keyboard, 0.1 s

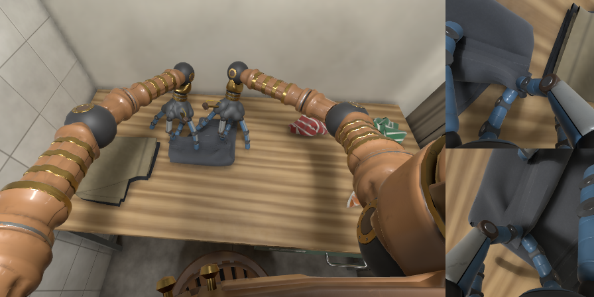R 2 791 567, -20 88 -43, 37 47 80, 1, tips 0 -6 175, 124 0 174, 1 14 174, -116 0 177. L -218 793 573, -25 88 -40, -37 -47 -80, 1, tips 0 5 176, 115 0 177, 1 -16 176, -116 0 177. Base. Head -15 57. Camera 1662, 0 84 54, 100 0 0

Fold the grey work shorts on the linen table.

R> x1 thumb 0 -2 2 middle 0 2 2 ring -2 0 -1 L> x1 thumb 0 2 1 middle 0 -2 2
